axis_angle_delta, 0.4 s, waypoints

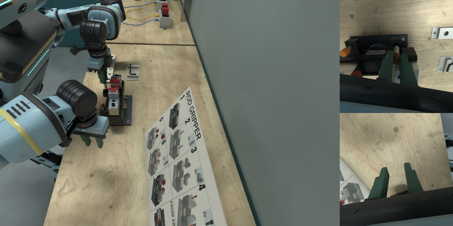R 441 -281 126, -1 0 -100, -100 9 1, 30. L 397 23 138, 0 0 -100, 14 99 0, 13. Base. Camera 649 -618 694, 4 65 -75, 100 3 9

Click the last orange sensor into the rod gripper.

right position: 0.0 0.0 0.0
left position: -0.1 -0.1 -1.4; rotation: 0.01 -0.01 1.00 5.9; gripper: 0.0
